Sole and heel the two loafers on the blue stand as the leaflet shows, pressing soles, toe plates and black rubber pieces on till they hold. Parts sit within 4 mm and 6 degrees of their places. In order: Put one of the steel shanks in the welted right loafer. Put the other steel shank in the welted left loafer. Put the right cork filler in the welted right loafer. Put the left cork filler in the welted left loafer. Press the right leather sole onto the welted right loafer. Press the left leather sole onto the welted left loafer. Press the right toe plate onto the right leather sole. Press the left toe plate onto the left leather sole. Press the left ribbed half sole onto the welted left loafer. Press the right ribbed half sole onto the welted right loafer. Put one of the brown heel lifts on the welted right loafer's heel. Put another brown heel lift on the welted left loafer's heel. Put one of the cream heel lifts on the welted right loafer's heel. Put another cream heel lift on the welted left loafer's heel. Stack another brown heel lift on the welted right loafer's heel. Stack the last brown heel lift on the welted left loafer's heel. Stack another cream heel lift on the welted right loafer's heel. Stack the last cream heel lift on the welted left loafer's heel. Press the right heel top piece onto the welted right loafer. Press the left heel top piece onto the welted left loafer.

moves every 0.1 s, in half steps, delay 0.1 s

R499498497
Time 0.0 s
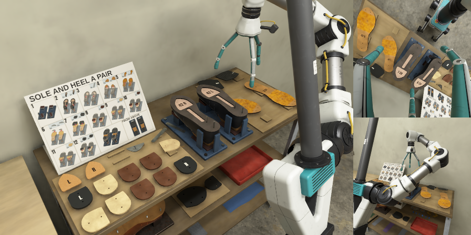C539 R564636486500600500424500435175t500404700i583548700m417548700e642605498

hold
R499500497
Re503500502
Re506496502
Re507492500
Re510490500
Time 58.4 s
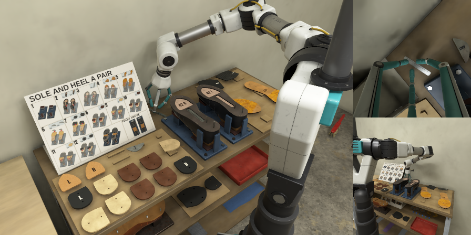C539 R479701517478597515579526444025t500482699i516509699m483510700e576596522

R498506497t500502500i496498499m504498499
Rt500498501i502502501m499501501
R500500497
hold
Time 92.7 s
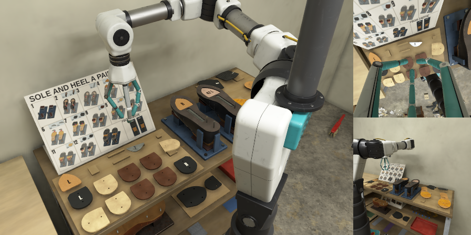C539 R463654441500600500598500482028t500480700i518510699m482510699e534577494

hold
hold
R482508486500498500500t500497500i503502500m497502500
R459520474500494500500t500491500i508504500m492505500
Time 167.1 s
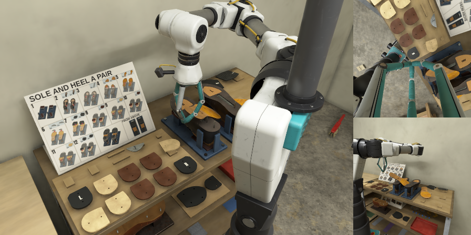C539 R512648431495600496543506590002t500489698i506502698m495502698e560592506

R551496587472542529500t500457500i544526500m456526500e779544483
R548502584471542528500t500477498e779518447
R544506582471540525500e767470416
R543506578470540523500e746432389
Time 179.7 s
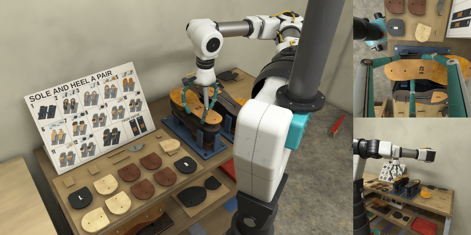C539 R526668463497600503484496599081t500455699i537516699m454528700e604603505

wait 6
R500498497
R500500497
R500502497
hold
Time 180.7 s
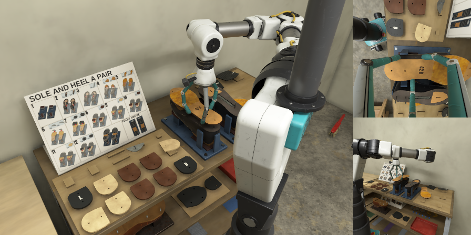C539 R526668463497600503484496599081t500455699i537516699m454528700e604603505

R500500497
R500500497
hold
hold
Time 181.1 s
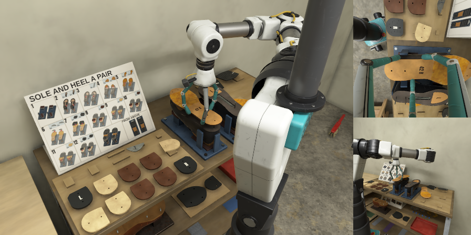C539 R526669463497600503484496599081t500455699i537516699m454529700e604603505

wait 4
R501498494
R501500494
hold
R500502497
hold
R500500497
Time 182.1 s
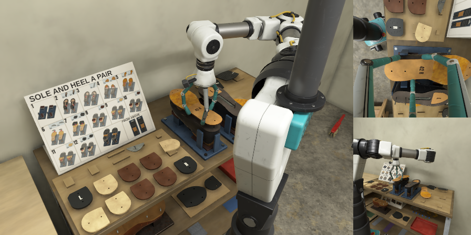C539 R526669463497600503484496599081t500455699i537516699m454529699e604603505

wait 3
R499498496
R499504496
R499508496
R502510496
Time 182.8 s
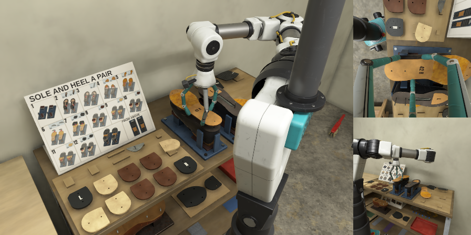C539 R526670463497600503484496599081t500455699i537516699m454529699e604603505

R502510496
R502510496
R500512497
R500512497
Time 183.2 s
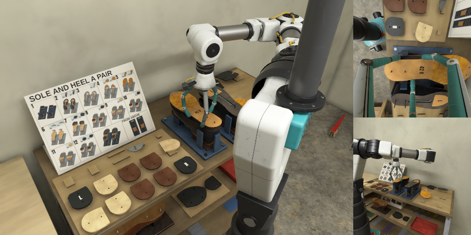C539 R526673463497600503484496599081t500455699i537516699m454529699e604604504

R500512497
R499510496
R499510496
R499510496
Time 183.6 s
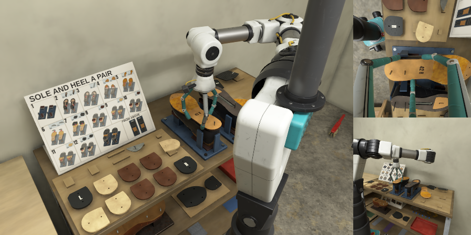C539 R526675463497600503484496599081t500455699i537516699m454529699e604605504

R500510497
R502508496
hold
hold
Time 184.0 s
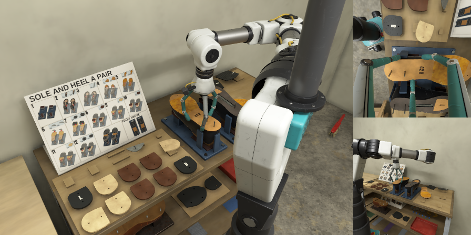C539 R526677463497600504484496599080t500455699i537516699m454529699e604605504

R500496497i495503500m514489499
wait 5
Rt500503500i496503500m514490499
Rt500498500i501506500m508493500
Rt500490501i509511501m500498501
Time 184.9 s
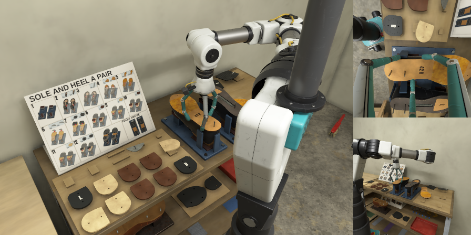C539 R526676463497600504484496599082t500454699i538517699m454529699e604605504

Rt500486500i514513500m494501500
Rt500487500i513512500m494502500
Rt500494500i509507500m494502500
Ri503502500m498501500
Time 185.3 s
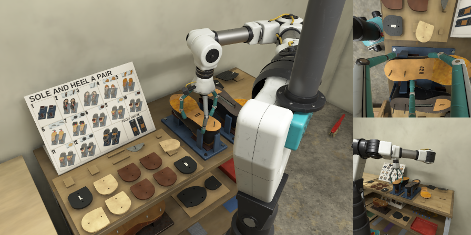C539 R526676463497600503484496599109t500439699i553531700m448530700e604605504

Ri499500500
hold
R502496496i499499500
R502494496
R500490497
R500484500499500498500
R499478511496500495500
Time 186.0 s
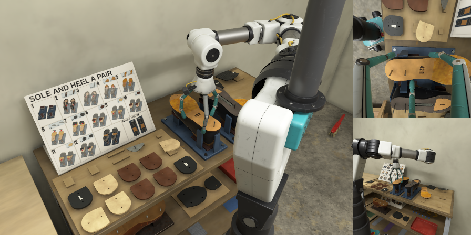C539 R526676463497600503484496599109t500439700i553530700m447531700e605605504

R498474520493500495500
R498480517
R500488510498500497500
hold
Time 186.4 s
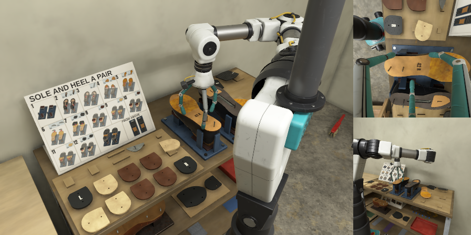C539 R526672466499600500484500599109t500439700i553530700m447531700e605604504

hold
hold
hold
R500498500t500506500i495497500m505497500
R500500503t500511500i490494500m510494500
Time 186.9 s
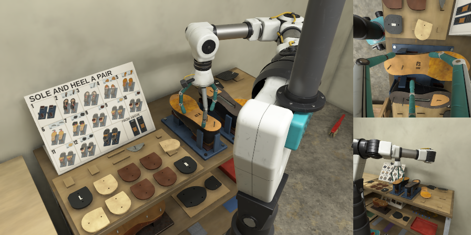C539 R526672466500600500484500599109t500439700i552530700m447530700e605604504

R499500506t500512500i490494500m510494500
R501500507t500512500i490494500m510494500
R501498507t500512500i490494500m510494500
R501498507t500512500i490494500m510494500
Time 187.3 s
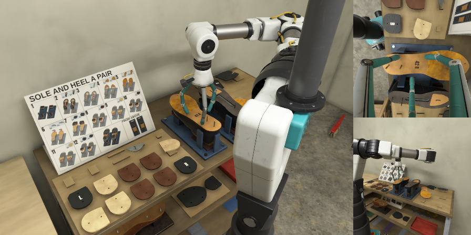C539 R526672468500600500484500599078t500455700i540523700m460523700e606604504

R501498507t500512500i489494500m511494500
R499498508t500512500i489494500m511494500
R499498508t500512500i489494500m511494500
R501500507t500506500i490494500m510494500
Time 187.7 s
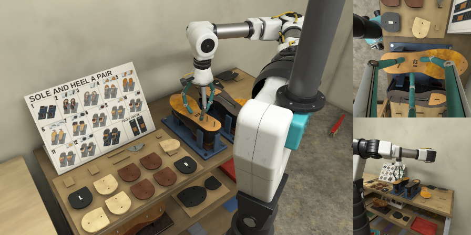C539 R526672470500600500484500599046t500472700i526515700m474515700e607603504

R502500506t500506500i495497500m505497500
R501504502t500502499m502499499
R500506500t500508498i493496498m507496498
R500508497t500501500i499500500m501500500
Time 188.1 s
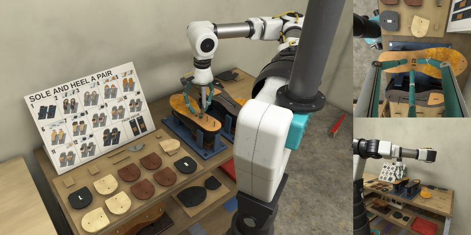C539 R526673471500600500484500599031t500479699i519511700m481511699e608603504

R500508497t500504499i495497498m505497499
R500508497t500497501i502501501m498501501
R500510497t500498501i502501501m498501501
R499512496i504502502
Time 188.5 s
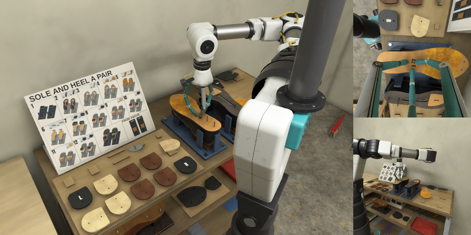C539 R526674471500600500484500599022t500482698i515509698m485509698e608603504

R499510496t500497502m496502502
R499498498t500496502i505502502
R500498497t500495502i506502502m495502502
Ri505503502
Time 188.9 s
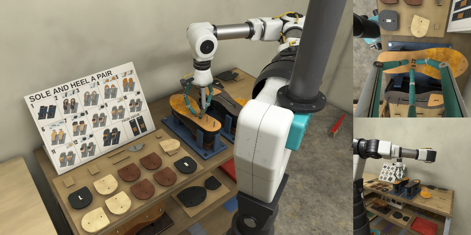C539 R526674471500600500484500599027t500481700i517510700m483510699e608603504

Rt500496501
Ri503502501
hold
Rt500498500
R502496496i502501500
R502488496
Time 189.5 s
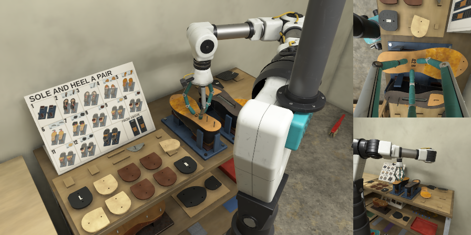C539 R526674471500600500484500599032t500477700i519511700m481511700e608603504

R500486497t500501499
Rt500502499i498499499m501499499
Rm502499499
Rt500501500
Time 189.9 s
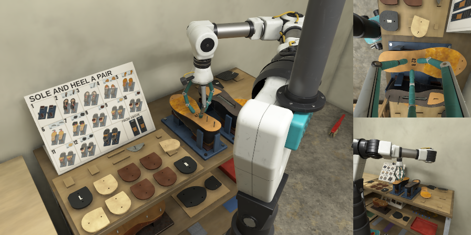C539 R526672471500600500484500599030t500479699i519511699m481510699e608603504

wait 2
R511484511t500503500i497498500m503498500
R523472533t500509500i492496500m508496500
R545472567t500502499i497498499m503498499
R561480592500502500500t500512496i485491494m515491494
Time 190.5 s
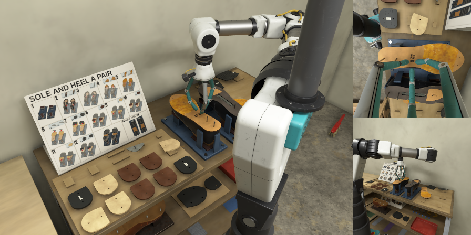C539 R528670475500600500484500599018t500485699i513508699m487508699e610602503

R574492615500504500500t500503500i498499500m503499500
R580498622500504500500t500501502i500500502m500500502
R581502627501504502500t500499502i502502503m497502503
R580502625501504502500t500508497i490494496m510494496
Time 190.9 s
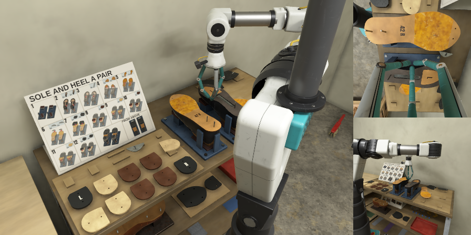C539 R542669497500600499486500599010t500488699i510506699m491505699e631592494

R577506618503504500500t500502500i499500500m501500500
R570508605502504499500t500504499i494497498m506496498e535480473
R558518587t500511496i486492494m514492494e522492483
R544524570t500498501i503501501m497502501
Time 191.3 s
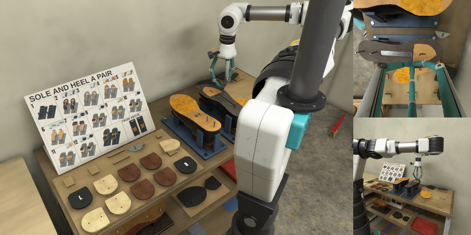C539 R553670515500600500488500599000t500493698i505503698m495503698e637587489

R529532543i504502502m496503502
R516532520
R507522505
R502510499
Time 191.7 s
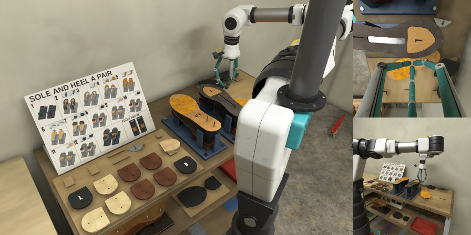C539 R559677523500600500488500599006t500491699i508504699m492505700e639587488

hold
R499500496
hold
hold
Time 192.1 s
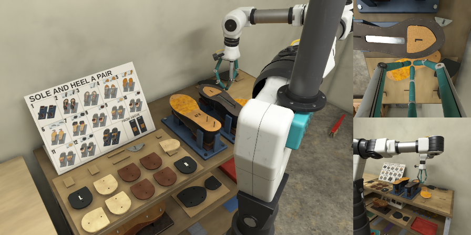C539 R558677523500600500488500599006t500491699i508504699m492505700e639587488

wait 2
R496496495
R495496494
R494496492
R494498492
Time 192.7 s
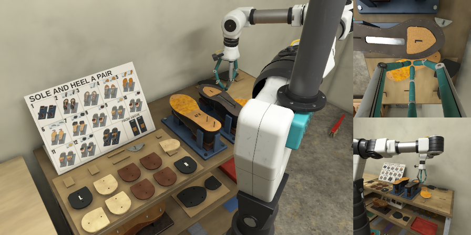C539 R558677523500600500488500599006t500491699i508504699m492505700e639587488

R494498492
R494498492
R494496492
R494496492
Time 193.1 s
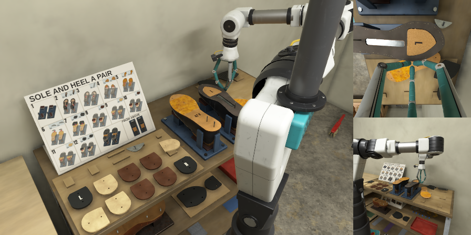C539 R557677522500600500488500599006t500491699i508505699m492505700e638588488

R493496491
R493498491
hold
Rt500499501i502500501
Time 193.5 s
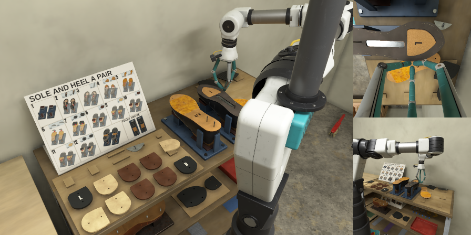C539 R556677521500600500488500599006t500491699i508505699m492505700e638588489

Rt500498501
hold
Ri502499500
Rt500497501
hold
hold
Rt500497500i502499500
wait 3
R499496496t500498501
Ri501498501
R496496495
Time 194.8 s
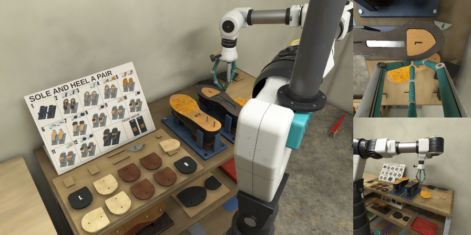C539 R556677521500600500488500599008t500489700i509505699m492505700e637588489

hold
R499498496
Rt500500501
Rt500501500i500500499
hold
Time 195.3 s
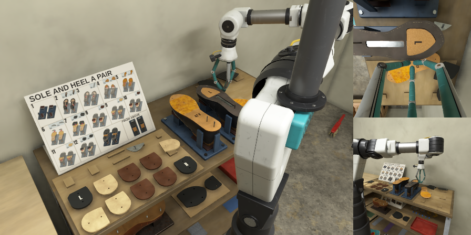C539 R555677521500600500488500599008t500489700i509504700m492505700e637588489

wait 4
R507482502t500495500i505503500m495503500
R518470506500502500500t500489500i509506500m490505500
R537482514500516500500t500485500i513508501m487508500
R556510522500532500500t500484499i515509500m485508500
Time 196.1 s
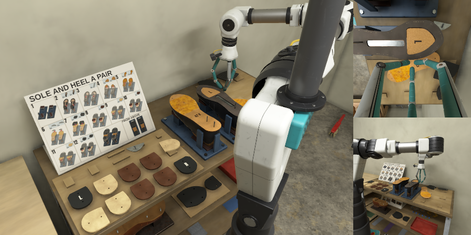C539 R556675521500600500489500599018t500484700i513507699m487508700e638587488

R567536527500546500500t500484500i515509500m485509500
R568546528500554500500t500484500i515509500m485509500
R563548525502552499500t500483500i515509500m485509500
R556548523502544499500t500483500i515509500m485509500e510498490
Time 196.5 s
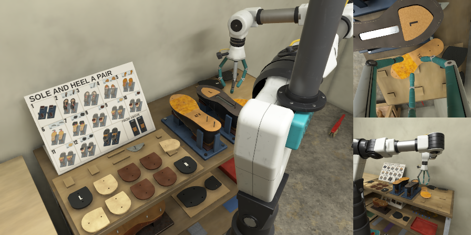C539 R568680526500600500516500599067t500460700i535520700m466520700e643584484

R542546515502528499500t500483500i515509500m485509500e506504495
R529540511500514500500t500484500i515509500m485509500
R514526505t500484500i515508500m485508500
R506514501t500483500i515508500m485508500
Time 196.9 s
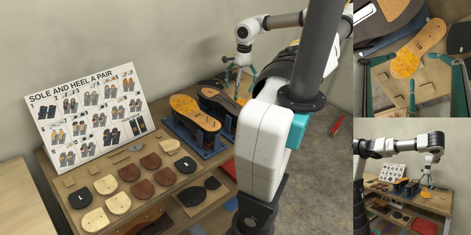C539 R574688529501600500532500595107t500440700i552530700m448530700e644584483

R500504497t500487500i512507500m488507500
hold
hold
hold
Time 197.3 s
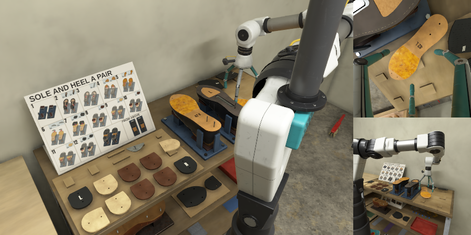C539 R575690530501600500532500595145t500422700i568540700m432540700e644584483

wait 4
R500516497
R500534497
R502548496
R500550497
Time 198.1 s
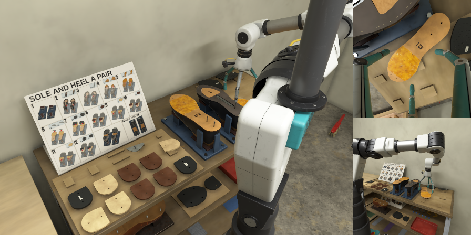C539 R575695530501600500532500595145t500422700i568540700m432540700e643585485

R500542497
R500532497
R500518497
hold
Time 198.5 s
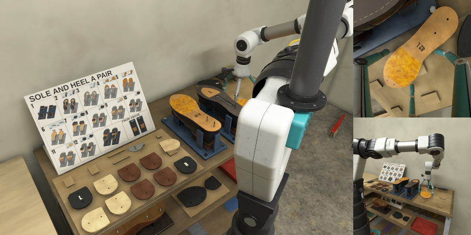C539 R575701530501600500532500595145t500422700i568540700m432540700e641586486

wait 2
Rt500502500i499499500m501499500
R500498497t500507500i494496500m506496500
R500498497502500499500t500511500i491495500m509495500
Rt500511500i491495500m509495500
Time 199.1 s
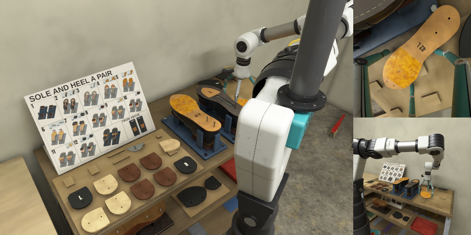C539 R575702530501600500532500595140t500424700i566538700m434538700e641586486

Rt500501500i499500500m501500500
Rt500505501i494496501m507494501
Rt500512501i487491501m515488501
Rt500515501i482489501m519486501
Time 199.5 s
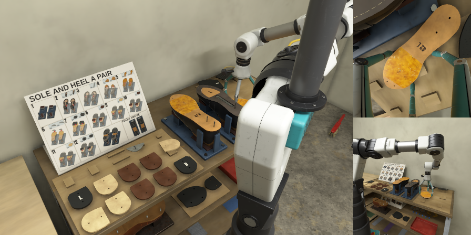C539 R575702530501600500532499595127t500430700i559535700m439537700e641586486

Rt500516500i489493500
Rt500522499i494495499m518481499
Rt500521499i499496499m516478499
Rt500517500i500496499m512477499
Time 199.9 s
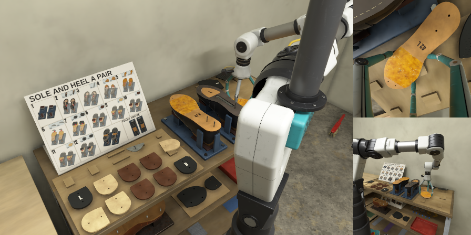C539 R575702530501600500532499595113t500432699i546529700m445538700e641587486

Rt500513501i505499500m507480500
Rt500510501i510501500m504485500
Rt499508501i511502500m503489500
Rt499509501i508500499m505489500
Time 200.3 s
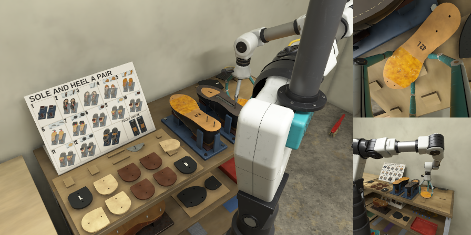C539 R575702530501600500532499595119t500431699i552531700m442536700e641587486

Rt499516501i496495500m511484501
Rt499521500i487491500m516480500
Rt499522500m517480500
R500482497t499520501i492492500m516479500
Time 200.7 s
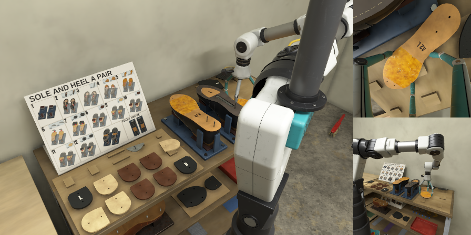C539 R575702530501600500532499595118t500431699i552531700m443535700e641586486

R500458497t499517501i501495500m513480500
R500428497t499514501i505497500m510483500
R500404497t499513501i507498500m508485501
R499392496t499513501e523484477
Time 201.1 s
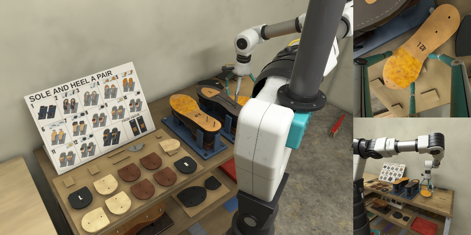C539 R576695530501600500532499595117t500431699i550530700m443535700e643584484

R499386496t499516501i501496500m512482500e523488477
R498390494500504500500t499520501i496494500m515479500e516490482
R497398492500512500500t499520501i495493500m516478500e515494486
R494420492500526500500t499520501i497494500m515477500e505492493
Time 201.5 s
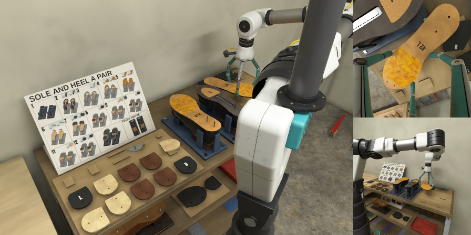C539 R575676530501600501533499594117t500431699i550530700m443535700e647581480

R494444492500546500500t499519501i499495500m514479500e503498498
R494464492500562500500t499518501i500495500m513480500
R494474492500570500500t499518501i501495500
R494478492500572500500t499518501m512481500
